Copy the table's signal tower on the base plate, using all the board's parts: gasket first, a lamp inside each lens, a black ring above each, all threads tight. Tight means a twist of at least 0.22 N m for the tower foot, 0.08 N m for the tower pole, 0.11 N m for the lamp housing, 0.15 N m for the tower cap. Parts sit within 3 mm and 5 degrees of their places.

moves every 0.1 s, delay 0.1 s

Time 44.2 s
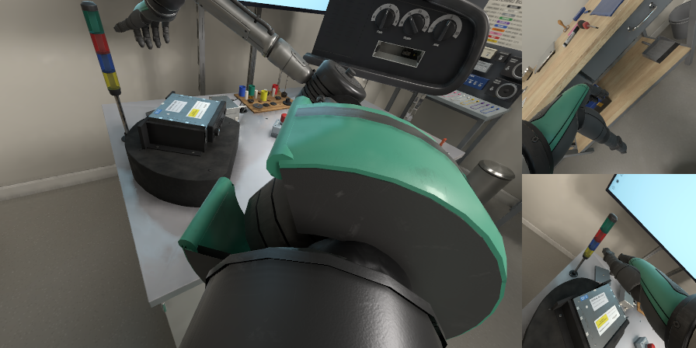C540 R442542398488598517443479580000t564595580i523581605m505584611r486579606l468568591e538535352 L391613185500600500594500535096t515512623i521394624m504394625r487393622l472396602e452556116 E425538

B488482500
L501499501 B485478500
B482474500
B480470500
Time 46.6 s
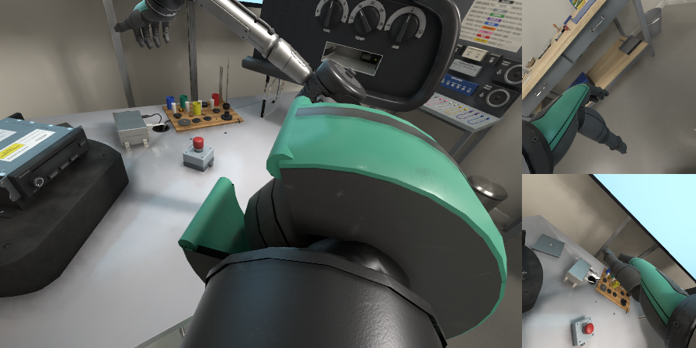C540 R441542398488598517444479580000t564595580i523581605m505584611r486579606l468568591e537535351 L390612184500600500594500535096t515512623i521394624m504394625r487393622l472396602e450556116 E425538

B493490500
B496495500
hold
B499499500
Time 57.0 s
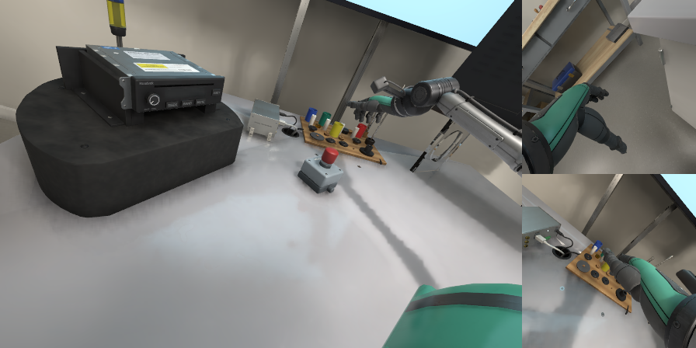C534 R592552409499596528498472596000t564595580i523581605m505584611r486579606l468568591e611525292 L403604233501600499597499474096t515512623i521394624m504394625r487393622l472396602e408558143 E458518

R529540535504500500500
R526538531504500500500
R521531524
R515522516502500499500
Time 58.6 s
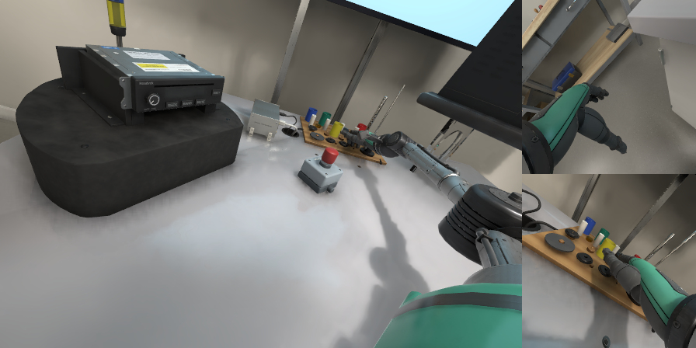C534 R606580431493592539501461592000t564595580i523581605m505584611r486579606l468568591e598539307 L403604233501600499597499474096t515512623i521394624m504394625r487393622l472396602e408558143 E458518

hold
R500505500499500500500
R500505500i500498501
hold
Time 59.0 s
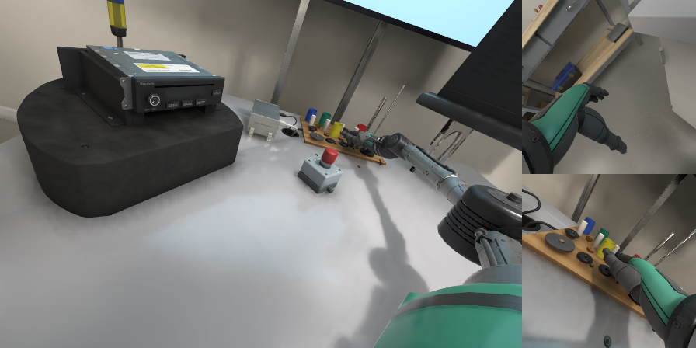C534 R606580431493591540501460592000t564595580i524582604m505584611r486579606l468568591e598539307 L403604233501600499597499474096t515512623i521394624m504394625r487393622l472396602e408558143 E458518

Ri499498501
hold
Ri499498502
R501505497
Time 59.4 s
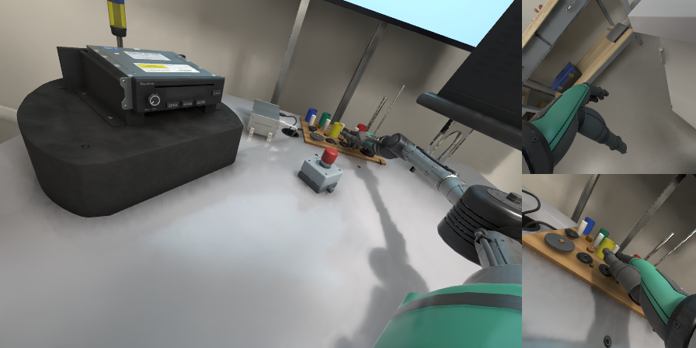C534 R606580431493591540502460592000t564595580i523581604m505584611r486579606l468568591e598539307 L403604233501600499597499474096t515512623i521394624m504394625r487393622l472396602e408558143 E458518

R502505493i500498502
R503505491
R503503490m500498500
R504502486498500500500i500501499m500496500
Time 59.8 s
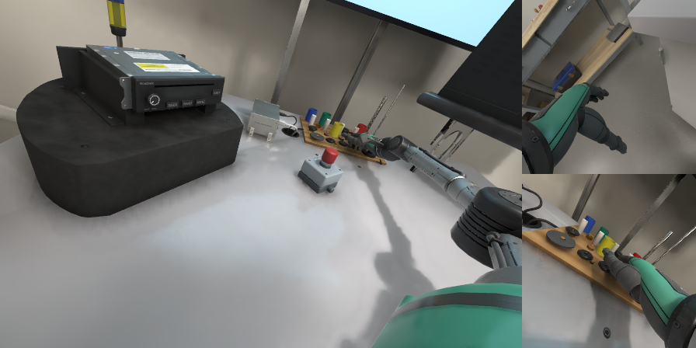C534 R607581428493591540501460592000t564595580i523579606m505588611r486579606l468568591e602536304 L403604233501600499597499474096t515512623i521394624m504394625r487393622l472396602e408558143 E458518

R506502482497499500500m500494500
R507502479496499500500
R508502478496499500500m499493500
R508502477496499500500
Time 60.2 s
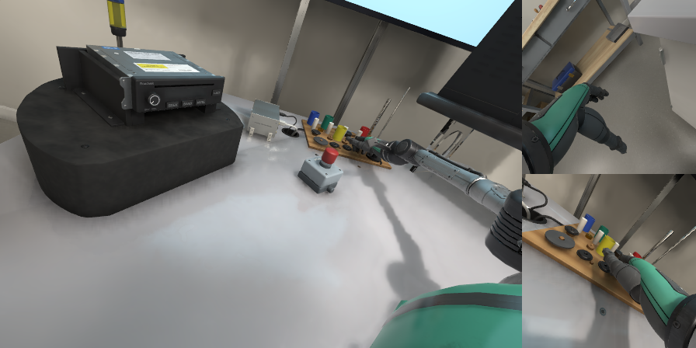C534 R609581420493593537500463593000t564595580i523580605m505586611r486579606l468568591e608530298 L403604233501600499597499474096t515512623i521394624m504394625r487393622l472396602e408558143 E458518

R508502477496498499500
R507502477496498499500m500494500
R507502478496498500500
R508502477496499500500e510492483
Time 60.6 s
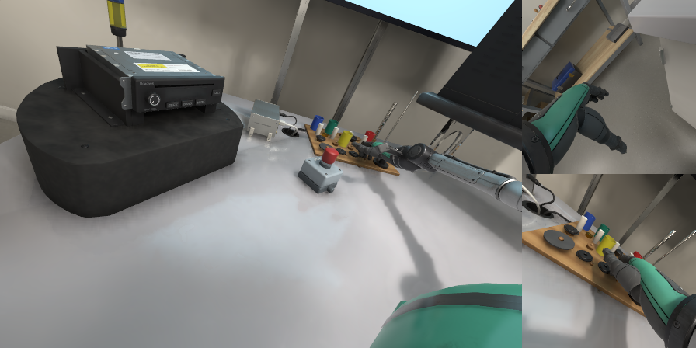C534 R613580412494594534497466594000t564595580i523580605m505584611r486579606l468568591e612524291 L403604233501600499597499474096t515512623i521394624m504394625r487393622l472396602e408558143 E458518

R508502477496499500500
R508502477496499500500
R508502477496498500500
R508502477496498499500m500497501
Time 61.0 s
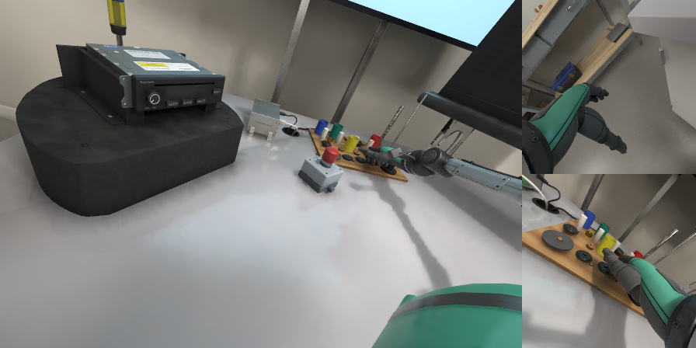C534 R616580402494595531496469595000t564595580i523580605m505583611r486579606l468568591e616520284 L403604233501600499597499474096t515512623i521394624m504394625r487393622l472396602e408557143 E458518

R508502477496499499500
R508502477496499500500m500498501
R508502477496499500500m500498500
R507502479496498500500
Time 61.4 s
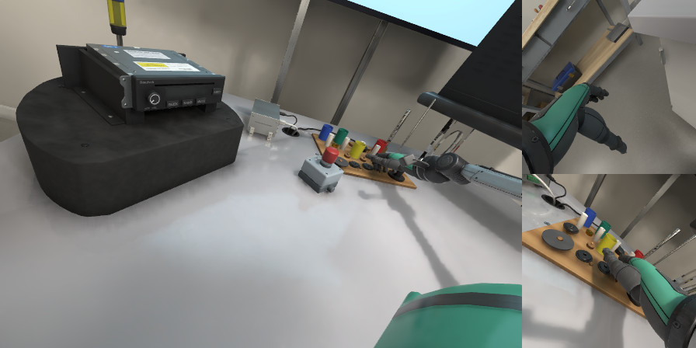C534 R619579394494596527494473596000t564595580i523580605m505583611r486579606l468568591e618517277 L403604233501600499597499474096t515512623i521394624m504394625r487393622l472396602e408557143 E458518

R506502481
R504502488497499500500
Rm500498500
hold
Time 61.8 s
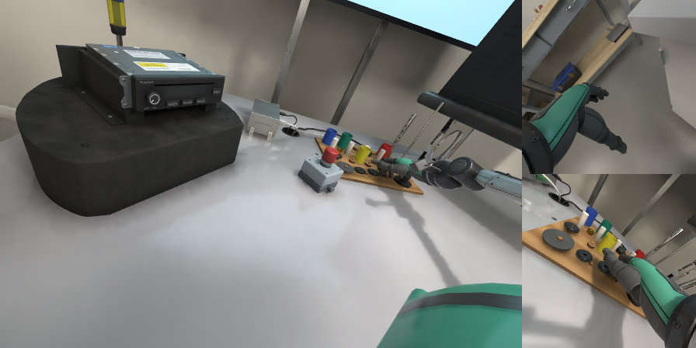C534 R621579389495597525492475597000t564595580i523580605m505583611r486579606l468568591e619516274 L403604233501600499597499474096t515512623i521394624m504394625r487393622l472396602e408557143 E458518

R500503499
Rm500499500
hold
Rm500499501
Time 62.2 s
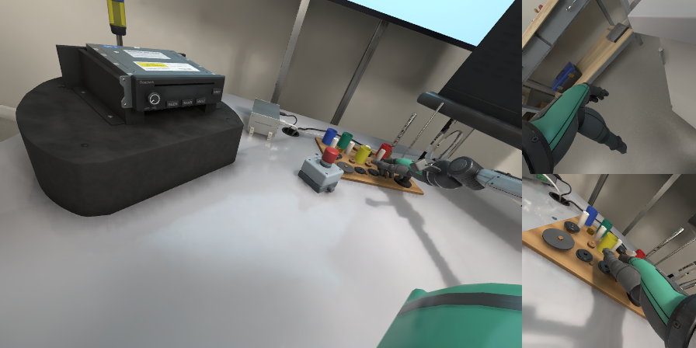C534 R621580389495597524492475597000t564595580i523580605m505584611r486579606l468568591e619516274 L403604233501600499597499474096t515512623i521394624m504394625r487393622l472396602e408557143 E458518

R501502498
R502502495498500500500
R504502492497500500500m499499501
R505503489496500500500
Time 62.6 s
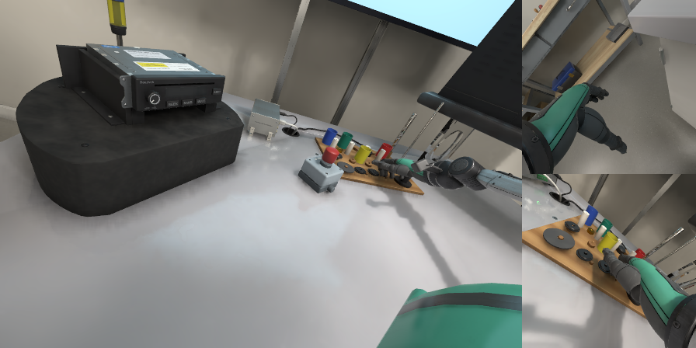C534 R622579387495597523492476597000t564595580i523580605m505586611r486579606l468568591e620516273 L403604233501600499597499474096t515512623i521394624m504394625r487393622l472396602e408557143 E458518

R506503487496501500500m499497500
R507502484496501500500m500496500
R508502481496500500500
R509502479496500500500m500495500
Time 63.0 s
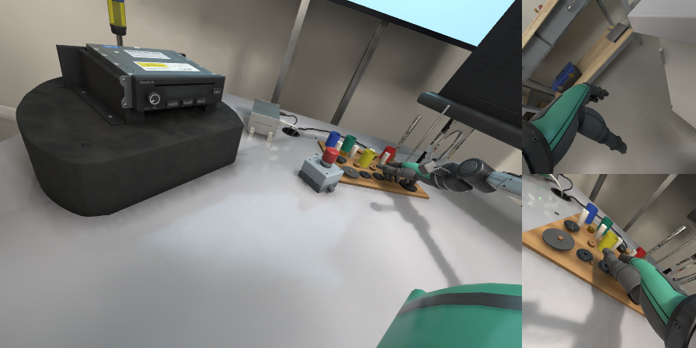C534 R624579382495598520493480598000t564595580i523580605m505586611r486579606l468568591e620514269 L403604233501600499597499474096t515512623i521394624m504394625r487393622l472396602e408557143 E458518

R509502479496500500500
R510502478496500500500
R510502478496500501500
R510502478496500501500m500496501
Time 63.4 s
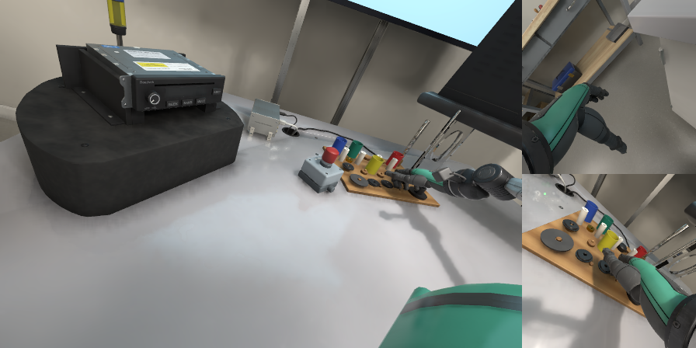C534 R628579373495599516492484598000t564595580i523580605m505584611r486579606l468568591e621513263 L403604233501600499597499474096t515512623i521394624m504394625r487393622l472396602e408557143 E458518

R510502479496500500500
R509502479m500497501e500493487
R510502478497501500500e500494486
R509502479496501500500e500496486
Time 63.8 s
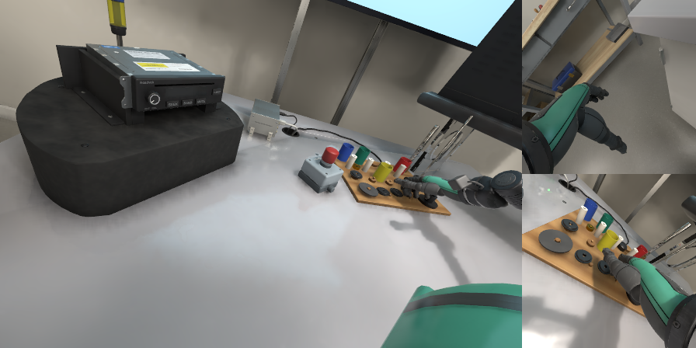C534 R631579365496599513493487599000t564595580i523580605m505584611r486579606l468568591e622511257 L403604233501600499597499474096t515512623i521394624m504394625r487393622l472396602e408557143 E458518

R508500482e500498488
R505491488e499495491
R502480492m500498500e498492492
R500475494e497490493
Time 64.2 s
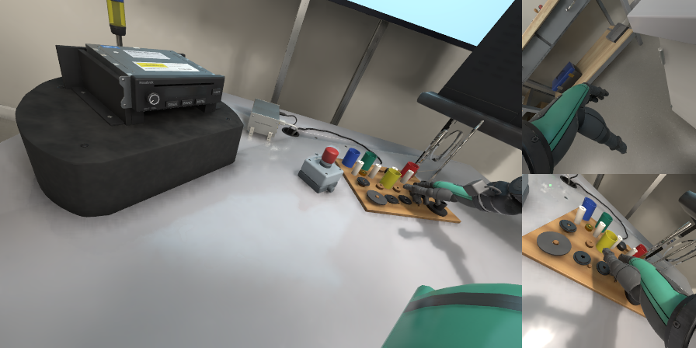C534 R633575360496599511493489599000t564595580i523580605m505581612r486579606l468568591e621509252 L403604233501600499597499474096t515512623i521394624m504394625r487393622l472396602e408557143 E458518

R500478494m500502500
R500487496m500503500
R500495498
hold
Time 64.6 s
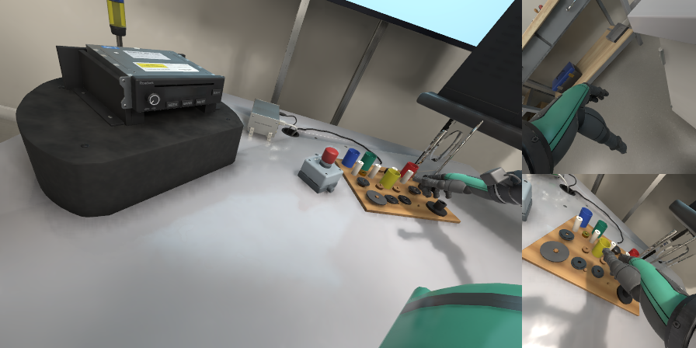C534 R633569358496599510493489599000t564595580i523580605m505584611r486579606l468568591e620507250 L403604233501600499597499474096t515512623i521394624m504394625r487393622l472396602e408558143 E458518

hold
hold
R500499500 L500498500
R500494500e504501498 L500493500e504499499
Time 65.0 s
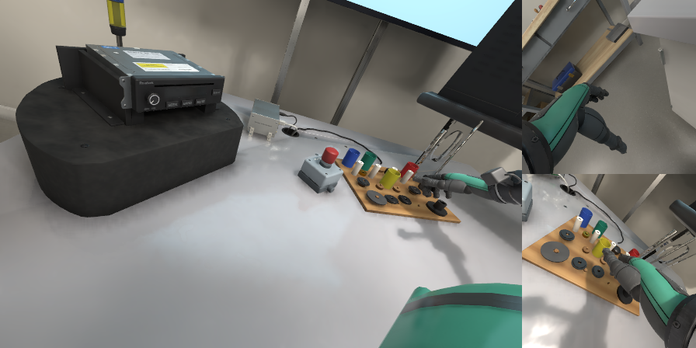C534 R633569358496599510493489599000t564595580i523580605m505584611r486579606l468568591e620507250 L403604233501600499597499474096t515512623i521394624m504394625r487393622l472396602e408557143 E458518

R500488499500500501500e508498496 L500487500501500501500e507496498
R501482499501500501500e510491495 L500481499e510492497
R502479498e510486496 L500478499e510489498
R501474500e510482496 L500473500e510487499
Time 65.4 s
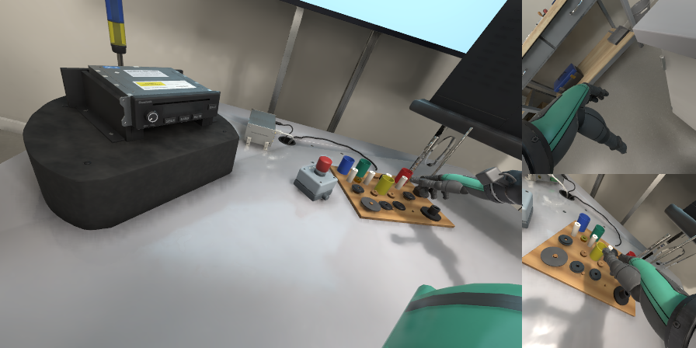C533 R630572363495599511492489599000t564595580i523580605m505584611r486579606l468568591e621513253 L400606235500600500597500475096t515512623i521394624m504394625r487393622l472396602e409564145 E458518

R500471500e510480497 L500471500e510486500
R500473500e509478498 L500473499e510485499
R500476499e508478498 L500476499e510484499
R500478500e508478499 L500478500e509484499
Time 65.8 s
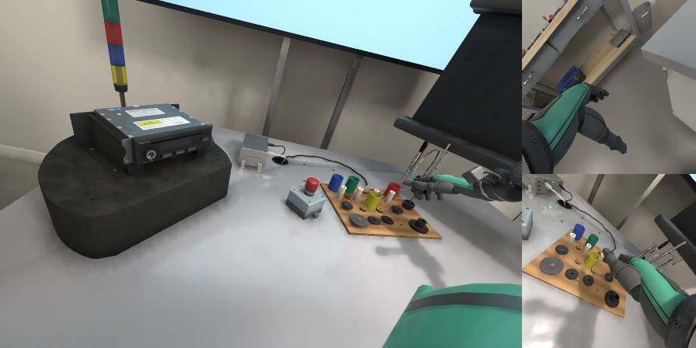C530 R624574369495599511491489599000t564595580i523580605m505584611r486579606l468568591e620518258 L396608239500600500597500476096t515512623i521394624m504394625r487393622l472396602e410571149 E458518

R500478500e507478499 L500478501e509483500
R500478500e507477499 L501478500e509482499
R500477500e507477499 L501478500e509482499
R500478500e506477499 L500479500e509482499
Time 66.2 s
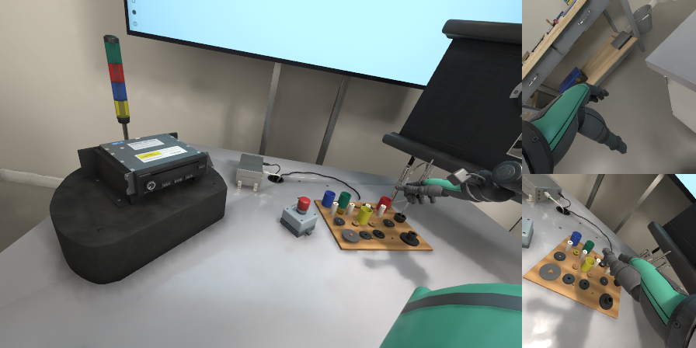C528 R619578375495599511490489599000t564595580i523580605m505584611r486579606l468568591e619522264 L392612243500600500597500477096t515512623i521394624m504394625r487393622l472396602e410577153 E458518

R500479500e506477500 L500479500e508482500
R499478500e506477500 L500478500e508482500
R500477500e506477499 L500477500e508482500
R500478500e505477500 L500478499e508482500
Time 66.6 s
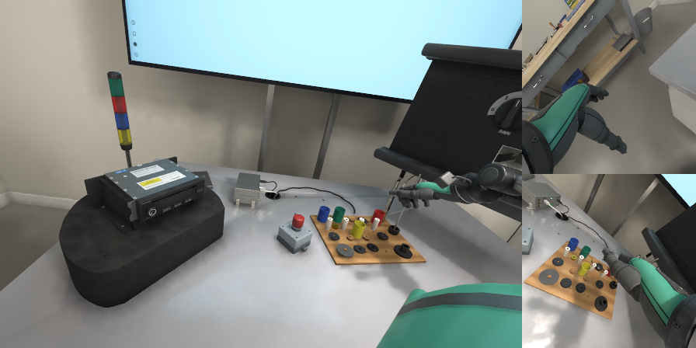C526 R614581380495599511490489599000t564595580i523580605m505584611r486579606l468568591e617525268 L388615247500600500597500477096t515512623i521394624m504394625r487393622l472396602e410582157 E458518

R500479500e505478500 L500479499e508483500
R499478500e505479500 L500479500e508483501
R499478500e505478500 L500479501e508483501
R499478500e504478501 L500479500e508483501
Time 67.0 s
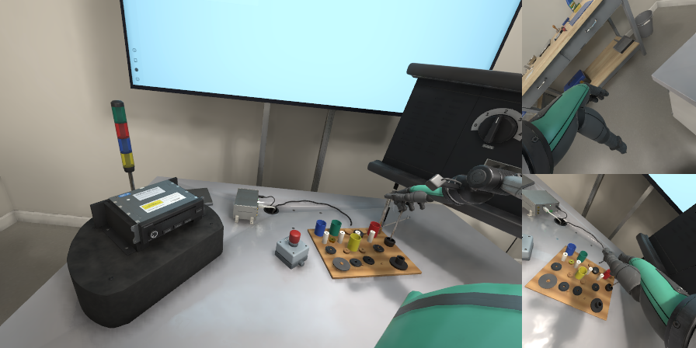C524 R610583384495599511489489599000t564595580i523580605m505584611r486579606l468568591e616527273 L385617250500600500597500478096t515512623i521394624m504394625r487393622l472396602e410586160 E458518

R500480500e504478501 L500480500e508484501
R500480500e504479501 L500480499e509485502
R500482500e503479502 L500483500500500499500e510486502
R500486501499500499500e503481502 L500488500e510489502
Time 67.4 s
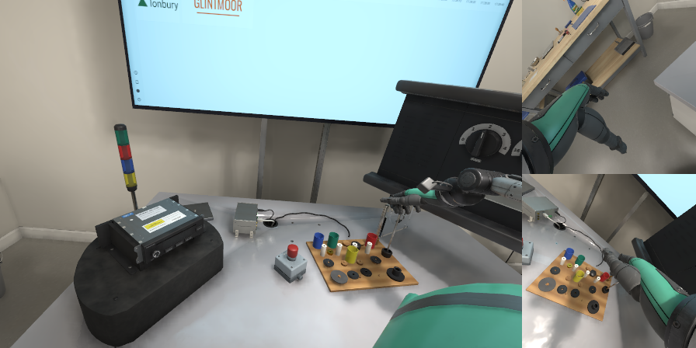C522 R607585388494599511489489599000t564595580i523580605m505584611r486579606l468568591e614529276 L382620253500600500598500478096t515512623i521394624m504394625r487393622l472396602e411590164 E458518

R500492501e502488502 L500494500e509496502
R500498500e501495501 Le507502502
L500500500499500500500
R499499500
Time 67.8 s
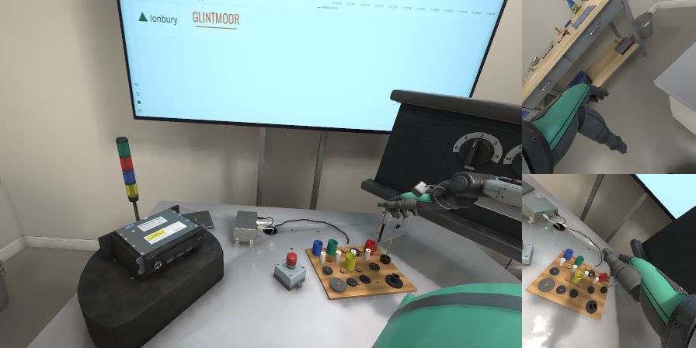C522 R606588389495599510489490599000t564595580i523580605m505584611r486579606l468568591e614529278 L381622254501600499598499478096t515512623i521394624m504394625r487393622l472396602e413593166 E458518

hold
hold
hold
R497497503501498499500
R490494508501496498500
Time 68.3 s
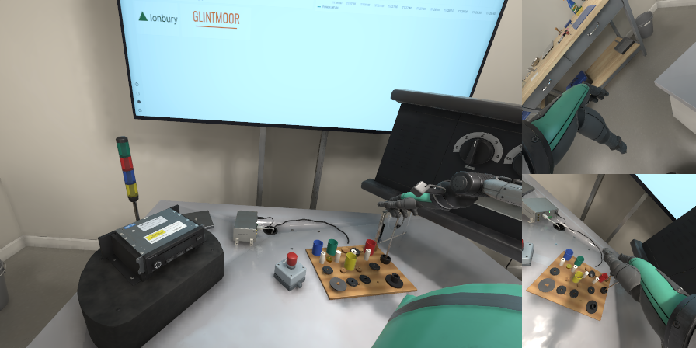C522 R606587389496599510489490599000t564595580i523580605m505584611r486579606l468568591e614529278 L381622254501600499598499478096t515512623i521394624m504394625r487393622l472396602e413593166 E458518

R480490515502493496500 L500499500
R469486521502491494500e493495520
R458484526503488493500e490493527
R448484528503485492500e488496531
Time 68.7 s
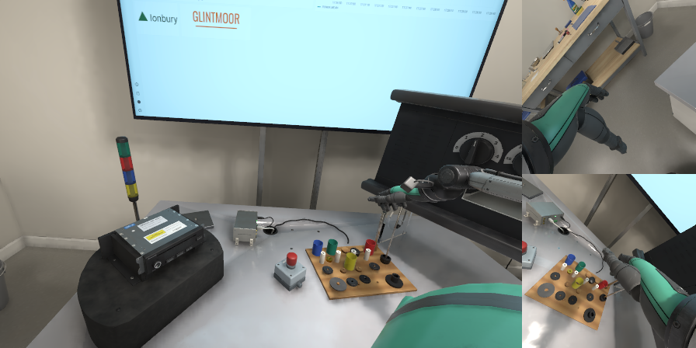C522 R596583396501599512478488597000t564595580i523580605m505584611r486579606l468568591e611528286 L381622254501600499598499478096t515512623i521394624m504394625r487393622l472396602e413593166 E458518

R438485529504483492500e486501533
R429488528505482492500e482503538
R421493526505481494500e479509540
R417497522505480496500e477516540
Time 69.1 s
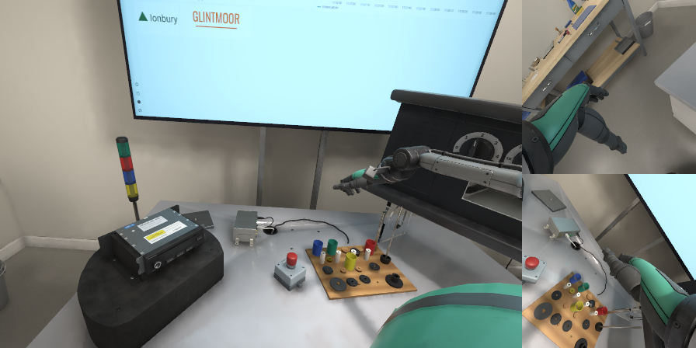C522 R570578408508598519454487588000t564595580i523580605m505584611r486579606l468568591e604529301 L381622254501600499598499478096t515512623i521394624m504394625r487393622l472396602e413593166 E458518

R416502516504481498500e476521536
R419507510504483500500e475526533
R426511505503485502500
R435514502503488504500e477535523 Le500499501
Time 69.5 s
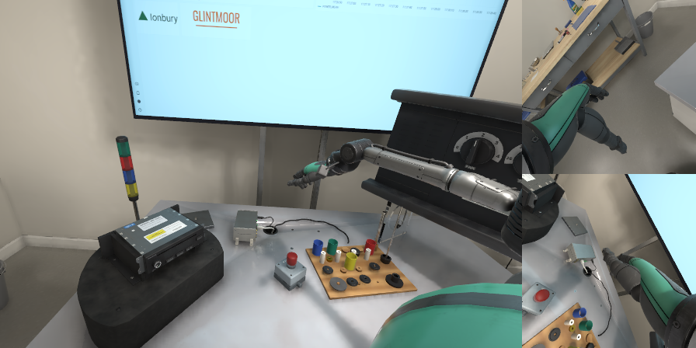C522 R537579414505597525433485573000t564595580i523580605m505584611r486579606l468568591e594540315 L381622254501600499598499478096t515512623i521394624m504394625r487393622l472396602e413593166 E458518

R445517500501491506500e478539517
R459523498500494507500e481541511
R471523499499497508500e484542504
R485527498498500507500e487542498
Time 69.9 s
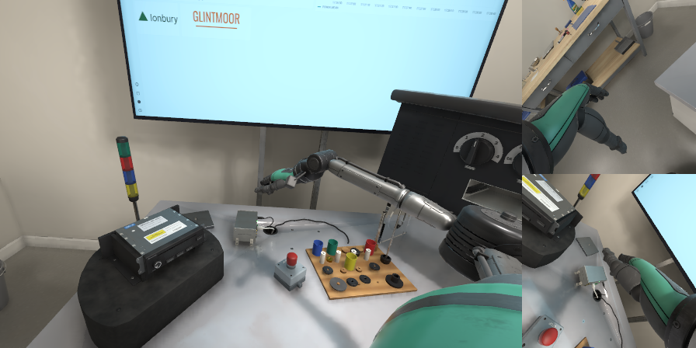C522 R516587414495596526426479564000t564595580i523580605m505584611r486579606l468568591e586557320 L381622254501600499598499478096t515512623i521394624m504394625r487393622l472396602e413593166 E458518

R495528498497502507500e490540494
R504529498497503506500e492536491
R509529498496504505500e493533489
R513526498496505504500e495527488
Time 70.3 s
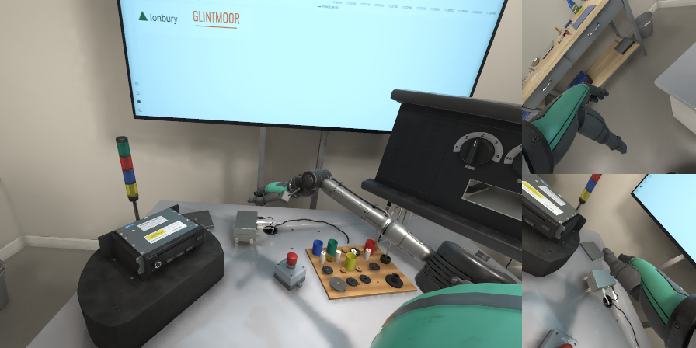C522 R514599413486597522430475567000t564595580i523580605m505584611r486579606l468568591e582572316 L381622254501600499598499478096t515512623i521394624m504394625r487393622l472396602e413593166 E458518

R513523498497505503500e497521489
R512517498498504501500e499515491
R508511498498503501500e499510494
R504505499e499505497
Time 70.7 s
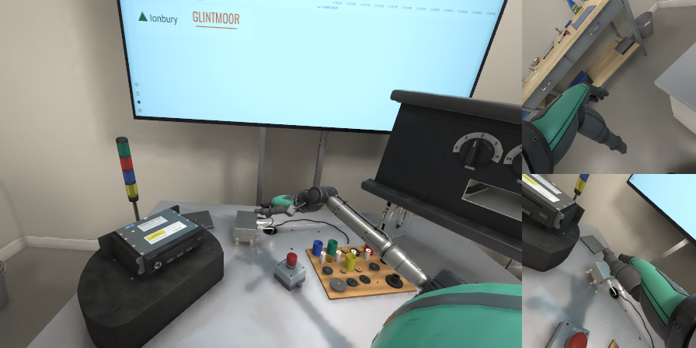C522 R519607412484597519435475572000t564595580i523580605m505584611r486579606l468568591e581579313 L381622254501600499598499478096t515512623i521394624m504394625r487393622l472396602e413593166 E458518

hold
R501500500
hold
hold
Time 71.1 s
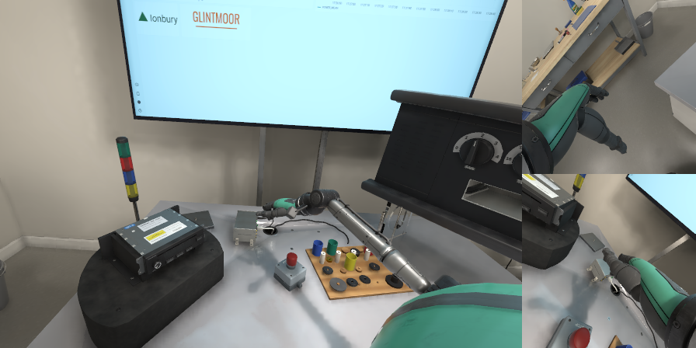C522 R520608412484597518436476573000t564595580i523580605m505584611r486579606l468568591e581579312 L381622254501600499598499478096t515512623i521394624m504394625r487393622l472396602e413593166 E458518

hold
B500500499
B500500492
B500500479
B500500463
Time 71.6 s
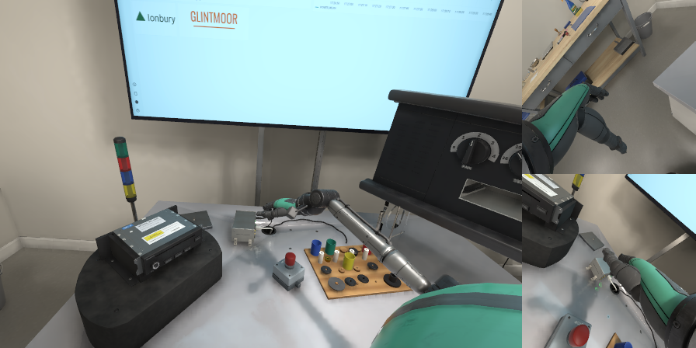C522 R520608412484597518436476573000t564595580i523580605m505584611r486579606l468568591e581579312 L381622254501600499598499478096t515512623i521394624m504394625r487393622l472396602e413593166 E458518

B500500450
B500500438
B500500430
B500500424
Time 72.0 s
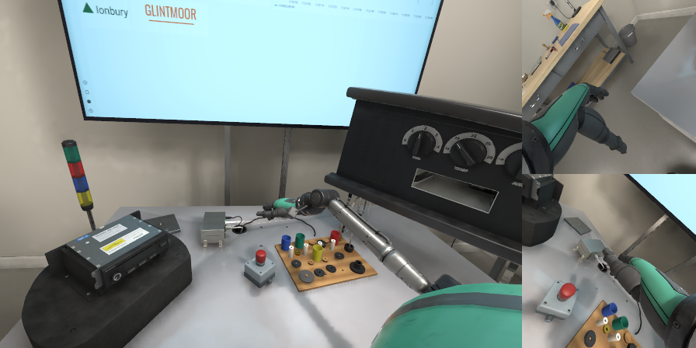C522 R520608412484597518436476573000t564595580i523580605m505584611r486579606l468568591e581579312 L381622254501600499598499478096t515512623i521394624m504394625r487393622l472396602e413593166 E458518

B500500423
B500500426
B500500433
B500500442
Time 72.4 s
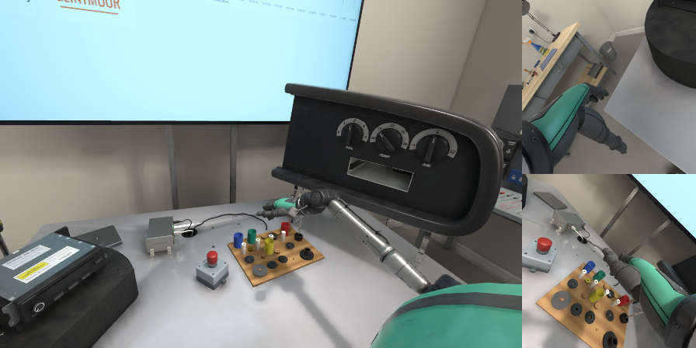C522 R520608412484597518436476573000t564595580i523580605m505584611r486579606l468568591e581579312 L381622254501600499598499478096t515512623i521394624m504394625r487393622l472396602e413593166 E458518

B500500455
B500500470
B500500485
hold
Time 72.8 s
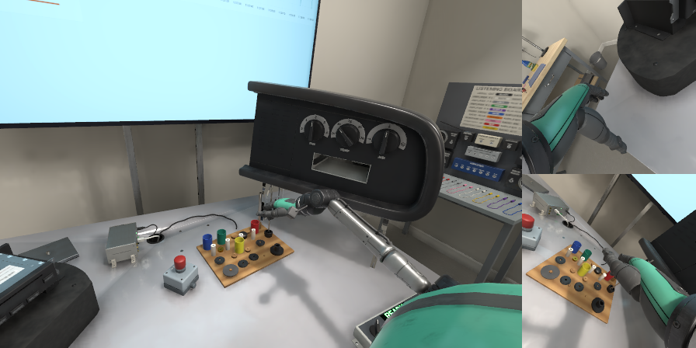C522 R520608412484597518436476573000t564595580i523580605m505584611r486579606l468568591e581579312 L381622254501600499598499478096t515512623i521394624m504394625r487393622l472396602e413593166 E458518

hold
hold
R498513502
R496527505
R494544508
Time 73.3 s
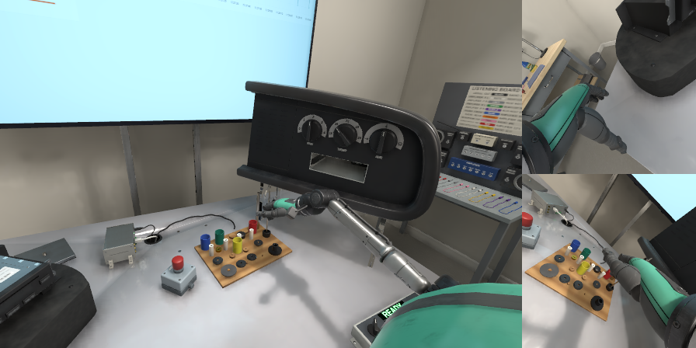C522 R519612413484597518436476573000t564595580i523580605m505584611r486579606l468568591e579581313 L381622254501600499598499478096t515512623i521394624m504394625r487393622l472396602e413593166 E458518

R493551510
R492557509
R493554508
R494543506
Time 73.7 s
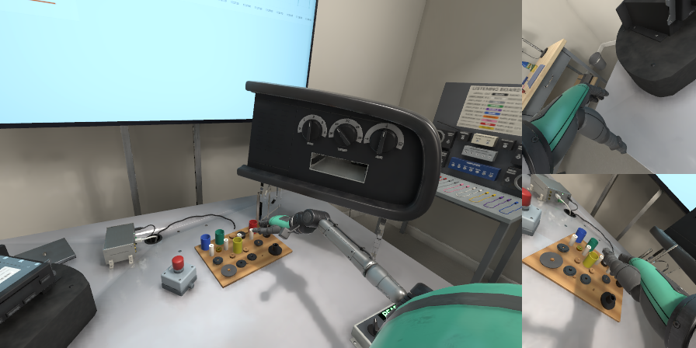C522 R516632416484597517436476573000t564595580i523580605m505584611r486579606l468568591e569587313 L381622254501600499598499478096t515512623i521394624m504394625r487393622l472396602e413593166 E458518

R496529504501500499500
R498514502
hold
R501500500
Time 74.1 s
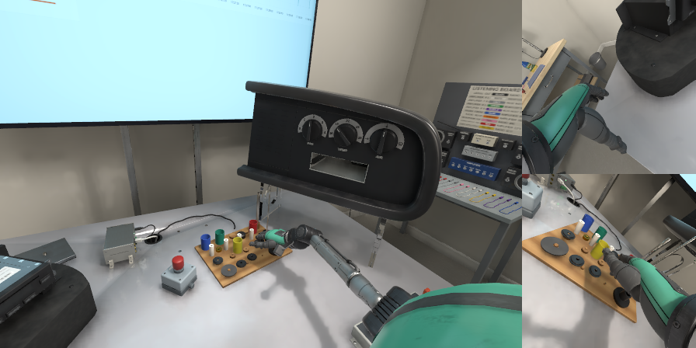C522 R515643418484597518436476573000t564595580i523580605m505584611r486579606l468568591e564589314 L381622254501600499598499478096t515512623i521394624m504394625r487393622l472396602e413593166 E458518

hold
hold
R500500500
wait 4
R501499500
R502499500
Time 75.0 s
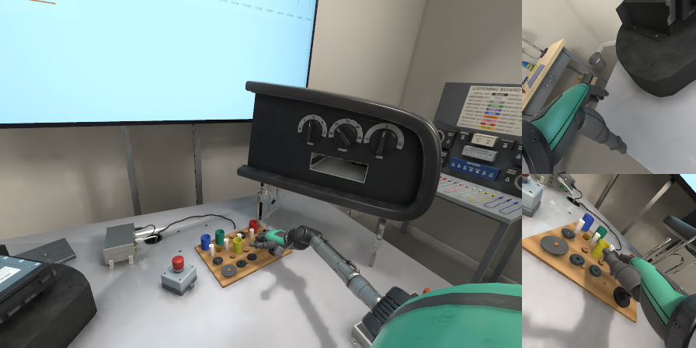C522 R515643418484597518436476573000t564595580i523580605m505584611r486579606l468568591e564589314 L381622254501600499598499478096t515512623i521394624m504394625r487393622l472396602e413593166 E458518

hold
hold
R500500500
R499501500
R495508502
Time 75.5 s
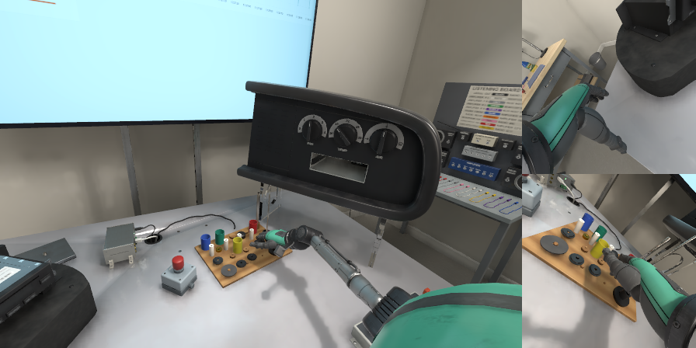C522 R515643418484597518436476573000t564595580i523580605m505584611r486579606l468568591e564589314 L381622254501600499598499478096t515512623i521394624m504394625r487393622l472396602e413593166 E458518

R492516503500499500500
R492519502
R495518501500499500500
R498514500
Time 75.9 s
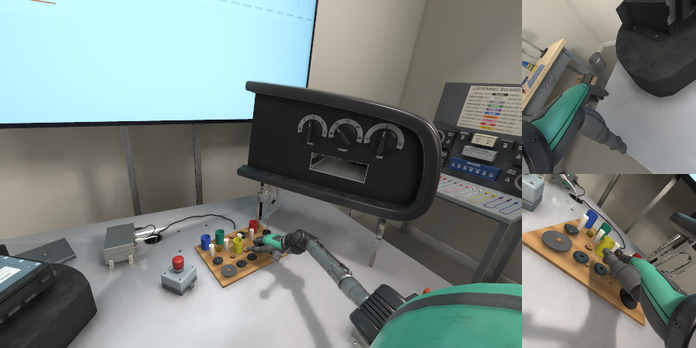C522 R513650419484597518435476572000t564595580i523580605m505584611r486579606l468568591e558589316 L381622254501600499598499478096t515512623i521394624m504394625r487393622l472396602e413593166 E458518

R499510500
R500506500
hold
hold
